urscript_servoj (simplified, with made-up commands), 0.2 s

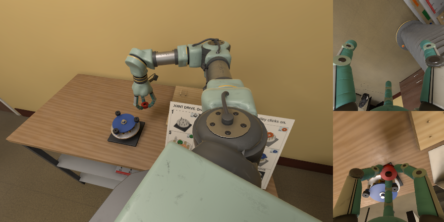R joints 75 73 -83 106 -128 101 39, 423 -438 122, 0 -1 -100, -79 61 -1, 29, tips 0 -22 146, 20 11 146, -20 12 146. L joints 110 60 -73 123 -120 147 -79, 346 291 384, 0 0 -100, 0 -100 0, 142, tips 0 82 147, 71 -41 147, -71 -41 147. Torso joints 449. Base. Head -58 48. Camera 66 -68 633, 35 -57 -74, -85 -53 0
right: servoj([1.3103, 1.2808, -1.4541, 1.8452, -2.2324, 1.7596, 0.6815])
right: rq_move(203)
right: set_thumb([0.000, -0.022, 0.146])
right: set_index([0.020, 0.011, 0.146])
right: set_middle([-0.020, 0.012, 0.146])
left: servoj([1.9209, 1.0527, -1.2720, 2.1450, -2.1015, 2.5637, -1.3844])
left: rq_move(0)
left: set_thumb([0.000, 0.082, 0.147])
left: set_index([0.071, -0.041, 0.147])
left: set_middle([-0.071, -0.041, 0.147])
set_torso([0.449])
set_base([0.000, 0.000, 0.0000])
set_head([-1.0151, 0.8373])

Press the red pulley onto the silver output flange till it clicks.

right: servoj([1.3149, 1.1434, -1.4434, 1.8826, -2.2783, 1.8125, 0.8275])
right: rq_move(230)
right: set_thumb([0.000, -0.013, 0.143])
right: set_index([0.011, 0.006, 0.142])
right: set_middle([-0.011, 0.006, 0.142])
left: servoj([1.9204, 1.0533, -1.2711, 2.1457, -2.1008, 2.5633, -1.3838])
set_base([0.000, 0.000, 0.0001])
set_head([-1.0135, 0.8370])
